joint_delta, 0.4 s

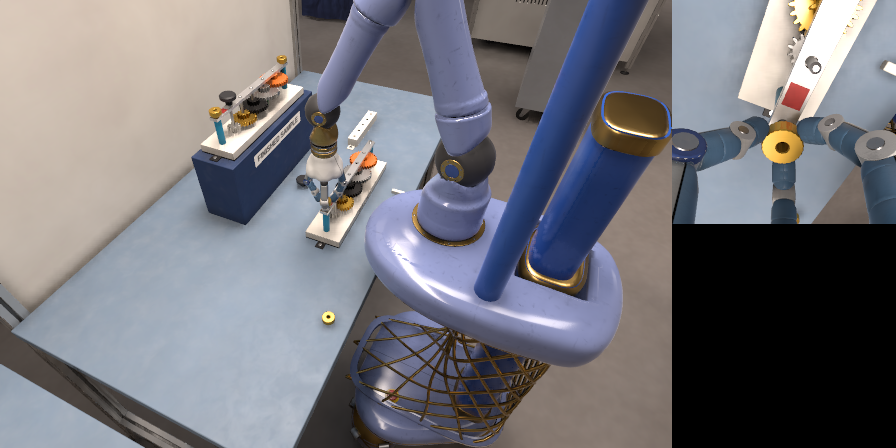R joints 12 17 17 138 -12 26 -160, 360 17 133, 0 0 -100, -100 8 0, 24, tips 0 -21 146, 17 10 146, -18 10 146. Torso joints 590. Base. Camera -8 683 822, 32 -62 -71, -89 -45 0

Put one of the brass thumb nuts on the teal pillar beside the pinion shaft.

R519521521501461484502485t500513494i484491491m515489492 B500500500
